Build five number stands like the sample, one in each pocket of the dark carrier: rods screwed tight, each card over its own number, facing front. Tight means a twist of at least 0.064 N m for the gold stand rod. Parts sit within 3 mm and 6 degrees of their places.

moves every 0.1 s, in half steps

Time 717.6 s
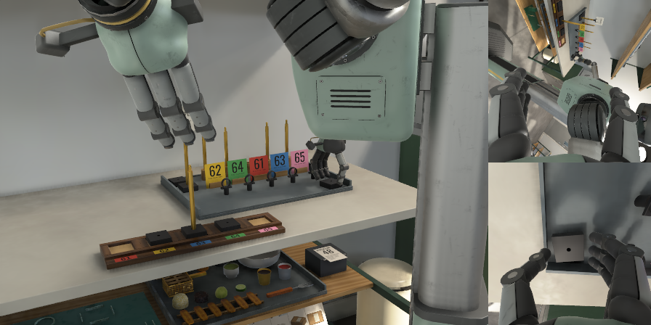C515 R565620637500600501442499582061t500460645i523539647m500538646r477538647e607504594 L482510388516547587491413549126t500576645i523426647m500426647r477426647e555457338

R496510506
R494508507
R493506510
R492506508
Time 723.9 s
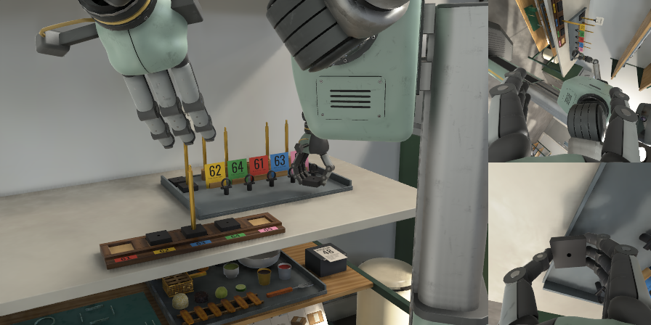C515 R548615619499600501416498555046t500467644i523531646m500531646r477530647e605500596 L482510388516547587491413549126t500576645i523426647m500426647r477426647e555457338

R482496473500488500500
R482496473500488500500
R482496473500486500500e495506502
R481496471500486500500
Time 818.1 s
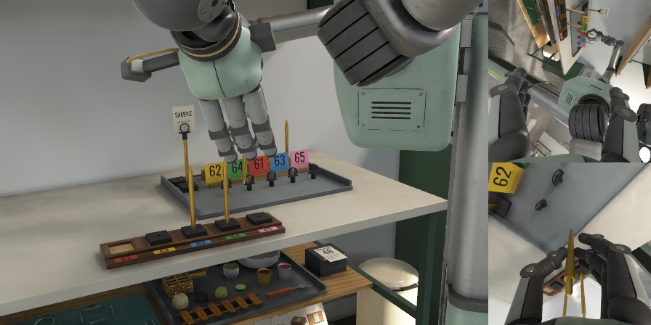C515 R497584601491600497597508476007t500489645i523522646m500513644r477522647e574495615 L499517396517547587492413549126t500576645i523426647m500426647r477426647e572463345

R513504435506402499500
R515502434506400499500e481490497
R515502434506404499500
R516500436505404498500
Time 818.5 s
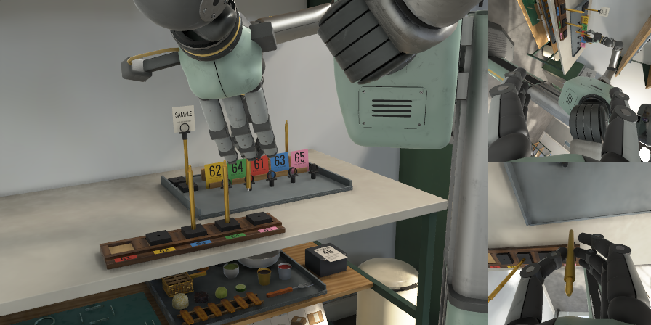C515 R500585587495600497588506548007t500489645i523522646m500513644r477522647e570494615 L499517396517547587492413549126t500576645i523426647m500426647r477426647e571462345

R516502436504400498500
R514502437504400498500e469488494
R516504436504400498500
R516504438502402499500
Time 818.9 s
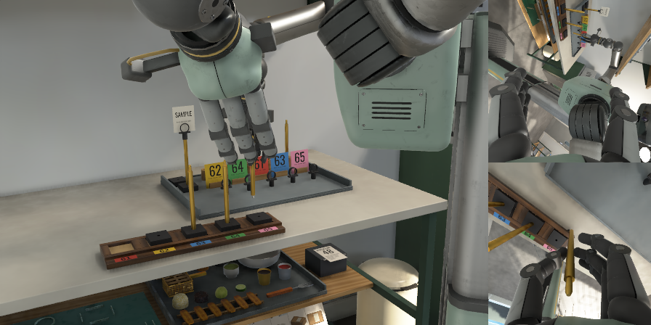C515 R503586574498600498532503595007t500489645i523522646m500513644r477522646e563492613 L499517396517547587492413549126t500576645i523426647m500426647r477426647e572463345

R516506436499402498500e460488489
R515504439499406498500
R512502442499414498500
R508508459499440498500
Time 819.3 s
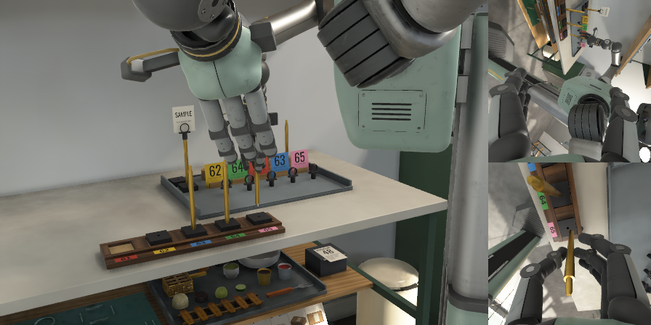C515 R505587561501600497467503594007t500489645i523522646m500513644r477522647e554490611 L499517396517547587492413549126t500576645i523426647m500426647r477426647e572463345

R506518480500468500500
R504518494498488501500
R504512500
R505506502500500500500
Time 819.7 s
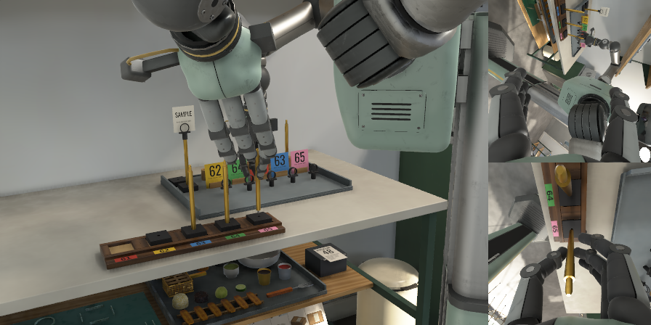C515 R506590559502600497458503591007t500489645i523522646m500513644r477522646e551491610 L499517396517547587492413549126t500576645i523426647m500426647r477426647e572463345

R503502501
R502500499
hold
hold
hold
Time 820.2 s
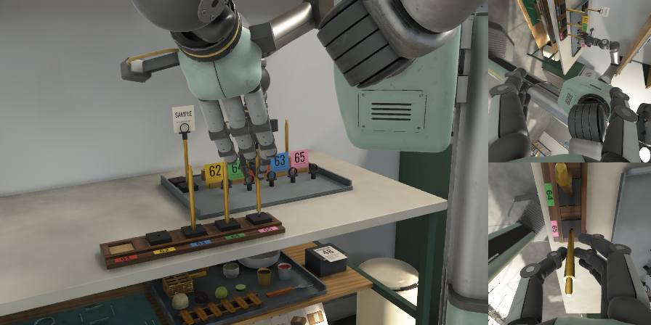C515 R506591559502600497458503591007t500489645i523522646m500513644r477522647e551491610 L499517396517547587492413549126t500576645i523426647m500426647r477426647e572463345

R503500501
R503502501
R503502501
R503504501
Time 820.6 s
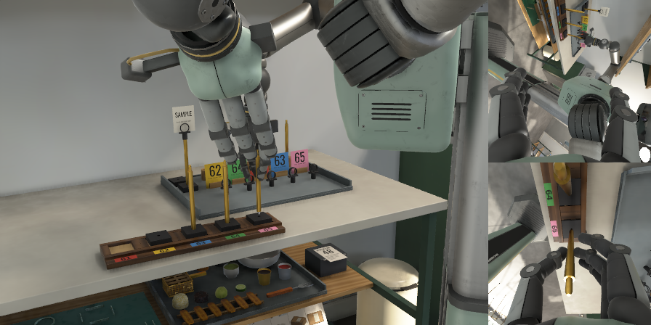C515 R506591559502600497458503591007t500489645i523522646m500513644r477522646e551492610 L499517396517547587492413549126t500576645i523426647m500426647r477426647e572463345

hold
R502502499
hold
R501502502
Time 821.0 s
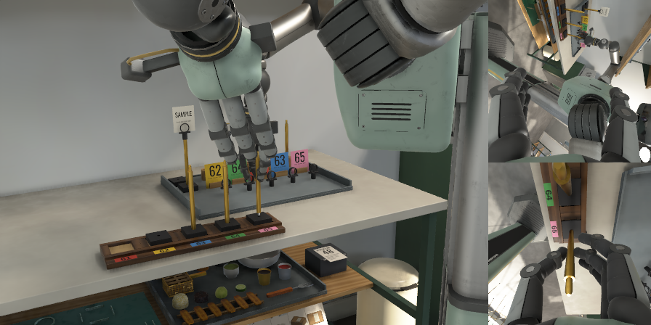C515 R506592559502600497458503591007t500489645i523522646m500513644r477522646e551492610 L499517396517547587492413549126t500576645i523426647m500426647r477426647e572463345

R501504502
R503504501
R503504501
R503504501
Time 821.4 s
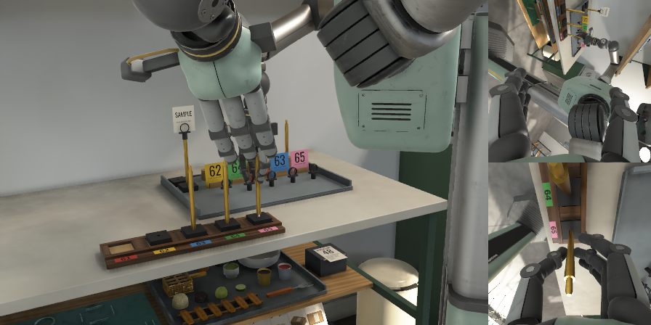C515 R505593560502600497459503591007t500489645i523522646m500513644r477522647e551493610 L499517396517547587492413549126t500576645i523426647m500426647r477426647e572463345

hold
R502500499
hold
hold
hold
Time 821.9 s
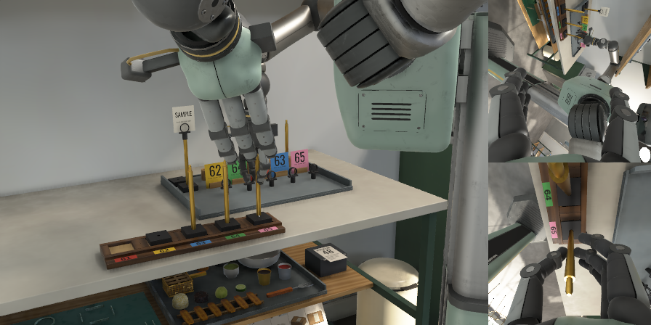C515 R505594559502600497459503591007t500489645i523522646m500513644r477522647e550493610 L499517396517547587492413549126t500576645i523426647m500426647r477426647e572463345

R503498501500514500500
R503498501500536500500
R503498501500566500500e503498501
R503498501500590500500
